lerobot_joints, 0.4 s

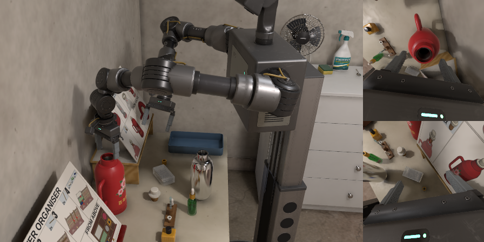R joints 87 54 -117 132 -31 -28 -87, 430 -194 1066, 33 47 -82, 82 -57 0, 110. L joints 102 -4 -126 60 -63 29 -162, 628 64 1123, 0 0 -100, 67 -74 0, 84. Torso joints 929. Base. Camera 525 1297 1955, -12 -86 -50, -99 13 1
{"right_j1.pos": 86.7, "right_j2.pos": 54.0, "right_j3.pos": -117.1, "right_j4.pos": 132.0, "right_j5.pos": -30.6, "right_j6.pos": -28.0, "right_j7.pos": -86.7, "right_grip.pos": 100, "left_j1.pos": 102.3, "left_j2.pos": -4.0, "left_j3.pos": -125.9, "left_j4.pos": 59.6, "left_j5.pos": -63.2, "left_j6.pos": 28.7, "left_j7.pos": -161.5, "left_grip.pos": 76, "t1.pos": 928.8, "forward.pos": 0.0, "left.pos": 0.0, "turn_left.pos": 0.0}

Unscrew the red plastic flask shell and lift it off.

{"right_j1.pos": 86.7, "right_j2.pos": 54.1, "right_j3.pos": -117.1, "right_j4.pos": 131.9, "right_j5.pos": -30.5, "right_j6.pos": -28.0, "right_j7.pos": -86.7, "right_grip.pos": 100, "left_j1.pos": 101.9, "left_j2.pos": -4.2, "left_j3.pos": -126.2, "left_j4.pos": 59.0, "left_j5.pos": -63.0, "left_j6.pos": 28.8, "left_j7.pos": -161.8, "left_grip.pos": 79, "t1.pos": 928.7, "forward.pos": 0.0, "left.pos": 0.0, "turn_left.pos": 0.0}
